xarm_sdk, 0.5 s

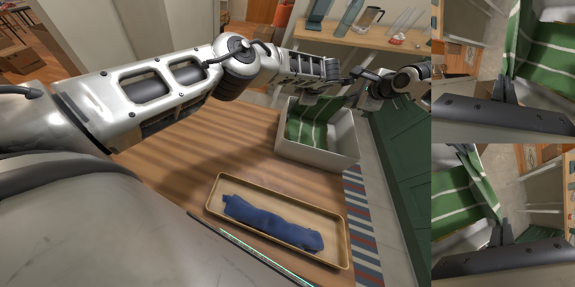R 721 -181 1009, 64 16 -75, 76 2 65, 2. L 696 -37 988, 68 1 -74, -72 -17 -67, 2. Base. Head 29 54. Camera 104 35 1339, 51 28 -81, 48 -88 0
right.set_servo_cartesian([720.7, -180.7, 1009.4, 138.9, -6.1, 97.2])
right.set_gripper_position(17)
left.set_servo_cartesian([696.0, -36.5, 987.7, -137.7, -6.1, -82.6])
left.set_gripper_position(17)
base.move(0.0, 0.0, 0.0)
head.move(28.6, 54.3)

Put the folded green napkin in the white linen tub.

right.set_servo_cartesian([691.1, -186.6, 994.0, 148.3, -5.8, 96.9])
right.set_gripper_position(4)
left.set_servo_cartesian([676.8, -38.4, 973.7, -142.7, -6.1, -83.0])
left.set_gripper_position(0)
base.move(0.0, 0.1, 0.0)
